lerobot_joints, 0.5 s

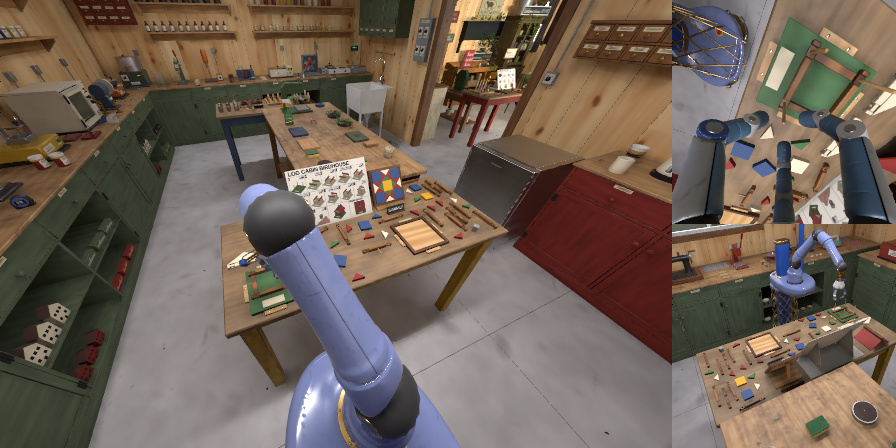R joints -26 34 -20 97 13 53 8, 531 95 154, -1 -1 -100, 99 -12 -1, 39, tips 0 -28 146, 24 14 146, -24 14 146. Torso joints 595. Base. Head -26 42. Camera 16 115 787, 67 -32 -67, -44 -90 0
{"j1.pos": -26.0, "j2.pos": 33.6, "j3.pos": -19.7, "j4.pos": 96.9, "j5.pos": 13.4, "j6.pos": 52.7, "j7.pos": 8.0, "grip.pos": 28, "thumb_x.pos": 0.0, "thumb_y.pos": -28.2, "thumb_z.pos": 146.4, "index_x.pos": 24.0, "index_y.pos": 14.0, "index_z.pos": 146.2, "middle_x.pos": -23.6, "middle_y.pos": 13.6, "middle_z.pos": 146.4, "t1.pos": 595.2, "forward.pos": 0.0, "left.pos": 0.0, "turn_left.pos": 0.0, "pan.pos": -25.8, "tilt.pos": 42.0}

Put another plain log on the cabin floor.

{"j1.pos": -16.2, "j2.pos": 27.5, "j3.pos": -26.7, "j4.pos": 111.6, "j5.pos": 16.7, "j6.pos": 45.4, "j7.pos": 4.2, "grip.pos": 28, "thumb_x.pos": 0.0, "thumb_y.pos": -28.1, "thumb_z.pos": 146.4, "index_x.pos": 24.1, "index_y.pos": 14.6, "index_z.pos": 145.8, "middle_x.pos": -23.9, "middle_y.pos": 13.7, "middle_z.pos": 146.5, "t1.pos": 594.5, "forward.pos": 0.0, "left.pos": 0.0, "turn_left.pos": 0.0, "pan.pos": -25.8, "tilt.pos": 42.0}
